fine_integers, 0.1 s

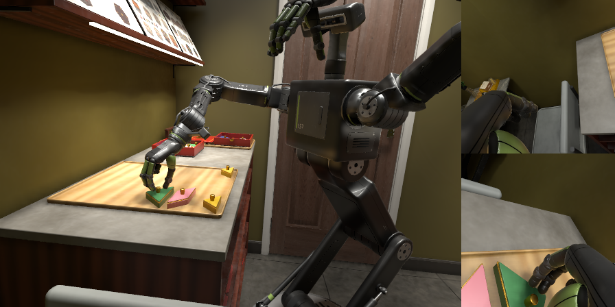R 581 -49 909, 9 3 -100, 95 29 9, 26, tips 15 26 124, 24 67 125, 6 67 125, -10 40 66, -21 39 60. L 343 255 1275, 0 0 -100, -100 0 0, 96, tips 15 12 123, 21 -106 124, 4 -106 125, -13 -107 122, -28 -104 102. Base. Camera 705 789 1196, -38 -90 -22, -93 38 4
58063,-4927,90876,18353,24802,1102,2628,1470,2616,12434,2360,6749,12507,644,6739,12543,-1007,3978,6617,-2099,3873,5967,34312,25537,127499,22212,-22182,9,9600,1503,1197,12309,2112,-10565,12424,400,-10619,12530,-1256,-10691,12154,-2816,-10436,10223,0,0,0

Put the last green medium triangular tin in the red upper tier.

58065,-4975,90441,18360,24798,1108,2646,1483,2604,12436,2358,6753,12505,619,6748,12520,-1011,3976,6605,-2074,3867,5972,34306,25540,127505,22223,-22191,0,9600,1503,1197,12309,2112,-10565,12424,400,-10619,12530,-1257,-10691,12154,-2817,-10436,10223,0,5,2
